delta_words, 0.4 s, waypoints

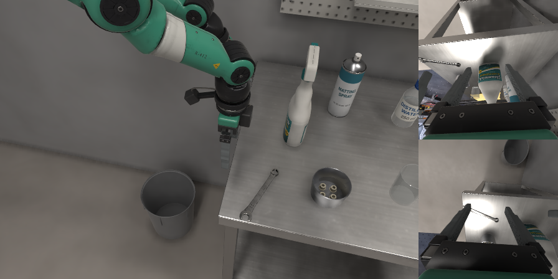R 40 651 506, 0 100 0, 25 0 97, 80. L 84 649 699, 47 88 -12, 25 0 97, 80. Base. Camera 784, -1 77 63, 100 1 0

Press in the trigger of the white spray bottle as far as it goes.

R left 1 L left 1 tipaway 0 B522524499
